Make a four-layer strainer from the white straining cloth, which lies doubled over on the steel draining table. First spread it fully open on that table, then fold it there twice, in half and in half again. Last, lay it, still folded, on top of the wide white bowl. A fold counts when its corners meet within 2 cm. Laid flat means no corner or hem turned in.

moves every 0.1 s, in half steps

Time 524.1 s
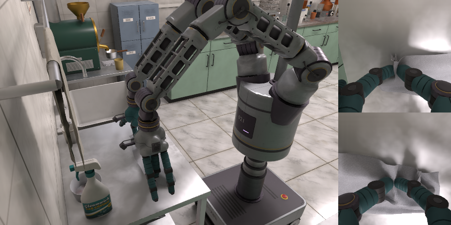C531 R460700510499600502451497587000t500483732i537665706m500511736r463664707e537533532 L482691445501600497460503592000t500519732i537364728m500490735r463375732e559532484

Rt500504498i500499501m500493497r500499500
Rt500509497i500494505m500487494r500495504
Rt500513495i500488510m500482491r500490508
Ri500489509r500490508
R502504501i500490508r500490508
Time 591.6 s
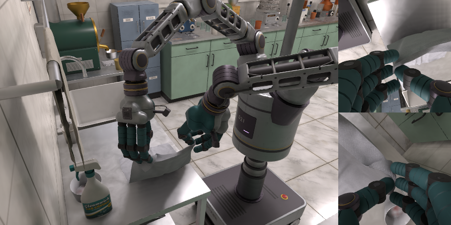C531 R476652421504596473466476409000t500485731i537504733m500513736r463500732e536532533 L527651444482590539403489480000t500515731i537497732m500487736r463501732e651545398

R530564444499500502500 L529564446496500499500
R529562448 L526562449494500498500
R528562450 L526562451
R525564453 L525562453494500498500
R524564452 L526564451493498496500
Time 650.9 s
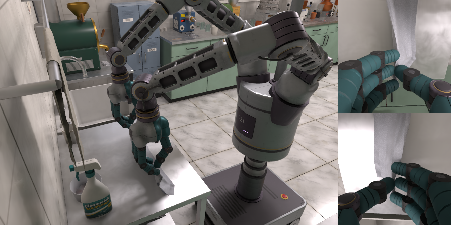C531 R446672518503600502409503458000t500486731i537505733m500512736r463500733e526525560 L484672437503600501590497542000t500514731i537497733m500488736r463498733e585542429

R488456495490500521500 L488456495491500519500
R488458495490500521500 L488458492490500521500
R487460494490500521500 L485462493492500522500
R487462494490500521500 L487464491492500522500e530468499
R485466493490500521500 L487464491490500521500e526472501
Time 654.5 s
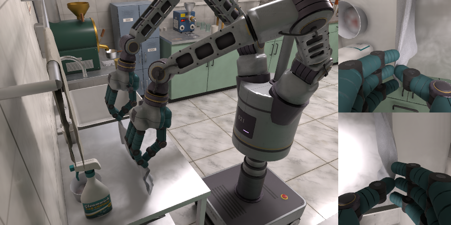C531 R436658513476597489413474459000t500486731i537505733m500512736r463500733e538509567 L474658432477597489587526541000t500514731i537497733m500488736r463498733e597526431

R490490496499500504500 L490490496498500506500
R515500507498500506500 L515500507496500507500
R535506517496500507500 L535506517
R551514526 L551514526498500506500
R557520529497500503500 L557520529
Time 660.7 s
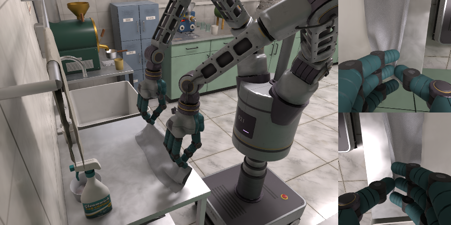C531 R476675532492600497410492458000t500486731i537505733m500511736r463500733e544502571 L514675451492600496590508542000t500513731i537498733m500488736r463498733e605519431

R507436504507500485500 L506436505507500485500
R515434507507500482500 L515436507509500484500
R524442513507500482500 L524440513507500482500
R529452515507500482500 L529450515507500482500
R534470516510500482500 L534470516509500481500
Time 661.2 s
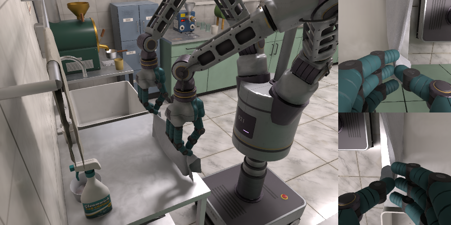C531 R481661535506600503410507457000t500486731i537505733m500511736r463500733e547499576 L519661453506600503590493542000t500513731i537498733m500488736r463498733e608516431

R537486519511500481500 L537486519510500479500e485524487
R543498521510500479500 L543498521510500479500e482528484
R548500524510500479500 L551500523510500479500
R557500529510500479500 L559500530510500479500
R566498531510500479500 L565498532510500479500
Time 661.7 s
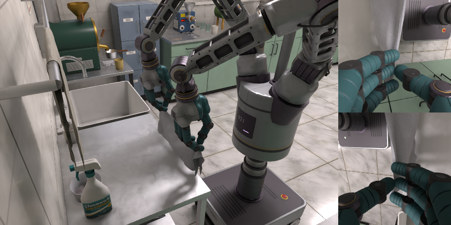C531 R494661541523597511413526459000t500486731i537505733m500511736r463500733e545501574 L532661459523597511588475541000t500513731i537498733m500488736r463498733e607519429

R572500536510500479500 L571500535508500478500
R569498533509500481500 L569500533508500478500
R544498522506500487500 L546498524
L519498509
R502498501 Le492516491
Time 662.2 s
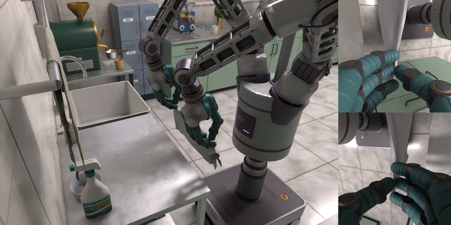C531 R506661546533593516416537460000t500486731i537505733m500511736r463500733e545501575 L544661465533593515585464539000t500513731i537498733m500488736r463498733e608519429

hold
L502498501501500498500
hold
R503496503
hold
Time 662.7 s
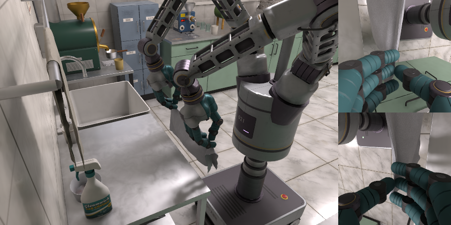C531 R506661546534593516416537460000t500486731i537505733m500511736r463500733e544501574 L544661465534593516584463539000t500513731i537498733m500488736r463498733e607520428

hold
hold
hold
hold
hold
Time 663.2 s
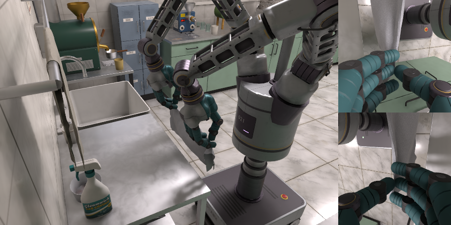C531 R506661546534593516416537460000t500486731i537505733m500511736r463500733e544501574 L544661465534593516584463539000t500513731i537498733m500488736r463498733e607520428

hold
hold
hold
hold
hold
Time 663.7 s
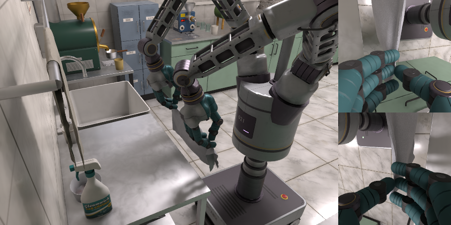C531 R506661546533593516416537460000t500486731i537505733m500511736r463500733e544501574 L544661465534593516584463539000t500513731i537498733m500488736r463498733e607520428

hold
hold
L502496501
hold
hold
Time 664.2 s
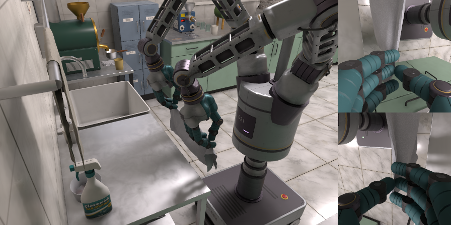C531 R506661546533593516416537460000t500486731i537505733m500511736r463500733e544501574 L544661465534593516584463539000t500513731i537498733m500488736r463498733e607520428

hold
hold
hold
hold
R518524507 L518524507
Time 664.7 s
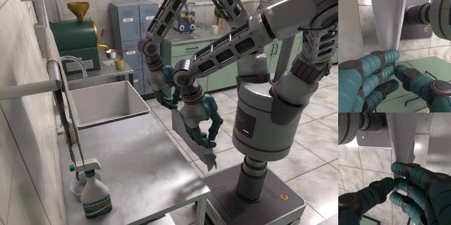C531 R506661546533593516416537460000t500486731i537505733m500511736r463500733e544501574 L544661465533593516584463539000t500513731i537498733m500488736r463498733e607520428

R532550515499500502500 L531550516499500502500
R531560516497500503500 L529560515499500504500
R518548510498500506500 L518546510498500506500
R505532504498500506500 L506532502
R493520496e490512484 L494520498499500504500
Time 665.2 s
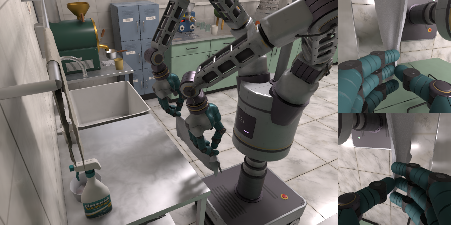C531 R510675548531594515415534460000t500487731i537505733m500511736r463500733e542504572 L548675467531594515585465540000t500513731i537498733m500488736r463498733e605523427

R468510485496500505500e484518481 L471510485498500506500
R446506474496500505500 L447506473498500506500
R428504467 L425504464e464540493
R418508463499500504500 L416506462497500503500e456550493
R413512459 L413510459497500503500
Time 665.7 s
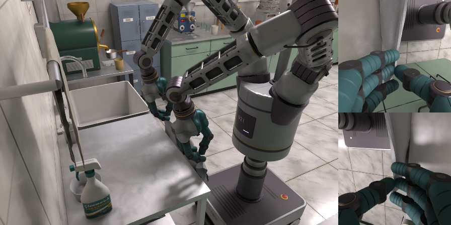C531 R493677540529595514414532459000t500487731i537505733m500511736r463500733e536511567 L531677459529595514586468540000t500513731i537498733m500488736r463498733e599531425

R413514459 L415512461
R412516458 L411518460
R409520458 L408520457
R413524459 L413522459e441570510
R422526464 L422524464
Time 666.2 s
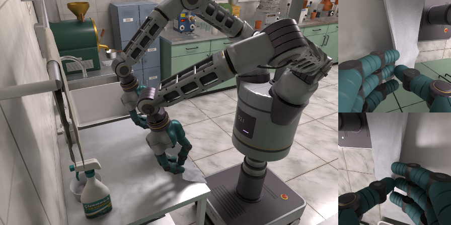C531 R469683529529595514415533460000t500487731i537505733m500511736r463500733e524529558 L508683448530594514585467540000t500513731i537498733m500488736r463498733e584547427

R435526468499500502500 L436526471497500503500
R444528473500500500500 L444526476498500499500
R452530479501500498500 L452528476500500497500
R458532482503502497500 L456530480501500496500
R468530485502502494500 L468528485500500497500
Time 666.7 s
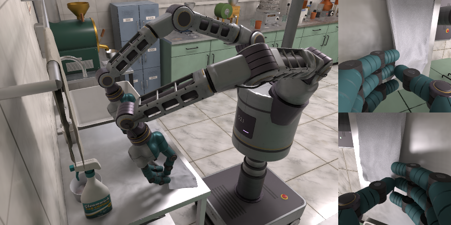C531 R456691523534593516416537461000t500487731i537505733m500511736r463500733e515550552 L494691441534593517584462540000t500513731i537498733m500488736r463498733e570565432

R478526489501500496500 L477526490500502497500
R482522493501500498500 L482522493500502497500
R487520494501500498500 L485520495500500497500
R490520496503500497500 L490520496498500496500
R494518498503500497500 L494518498
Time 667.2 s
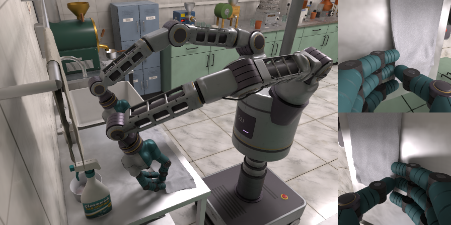C531 R451697521538591518418542462000t500487731i537505733m500511736r463500733e510568549 L489697439538591518582458539000t500513731i537498733m500488736r463498733e563578438

R498510499 L497510500498502499500
hold
hold
hold
hold
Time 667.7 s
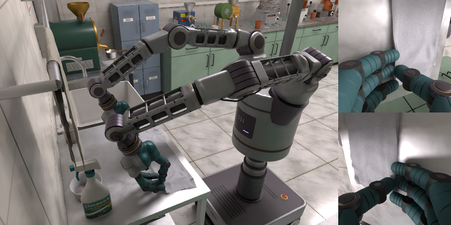C531 R451698520538591518418542462000t500487731i537505733m500511736r463500733e510571549 L489698439538591518582458538000t500513731i537498733m500488736r463498733e561580440

hold
Rt500504498i500502500m500493497r500503500 Lt500496498i500497501m500507497r500497501
Rt500494499i500512501m500505498r500515501 Lt500506500i500486502m500496498r500486502
Rt500482501i500523502m500516499r500528502 Lt500518501i500483501m500485498r500483501
Rt500479502i500524502m500521500r500521501 Lt500521501i500475501m500479499r500475501
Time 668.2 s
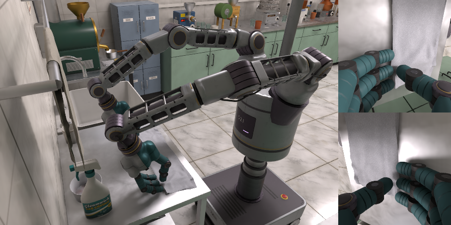C531 R451698520538591518418542462014t500477731i537520734m500520734r463519734e510570549 L489698439538591518582458538013t500522731i537484734m500481734r463485734e561580440

Rt500483502i500517501m500517500r500520501 Lt500517501i500481500r500481500
Li500486501r500486501
hold
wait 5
L502496501
R502496501
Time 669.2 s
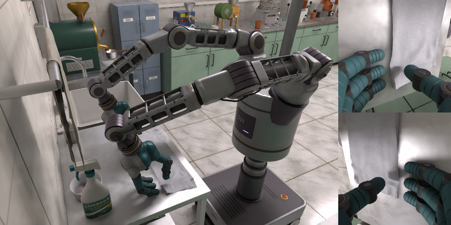C531 R451698520538591518418542462040t500465732i537532735m500532734r463533735e510570549 L489698439538591518582458538039t500535732i537467735m500467735r463468735e561580440

R498496499 L500494500
R496494499 L497494497
R496494499 L494494498
R496494499 L496494499
R494490498 L494492498
